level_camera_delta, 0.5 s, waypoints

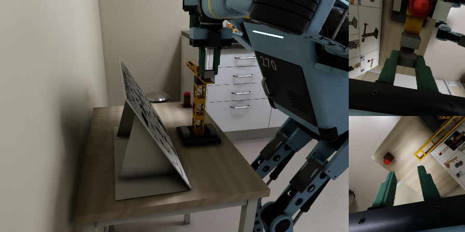R 77 115 1031, 0 100 -1, -38 -1 -92, 36. L 102 195 779, 0 100 -1, 98 0 19, 29. Base. Camera 456, 0 40 92, 100 -1 0

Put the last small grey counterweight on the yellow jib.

R500500500 L500509500500500500472 B500500500
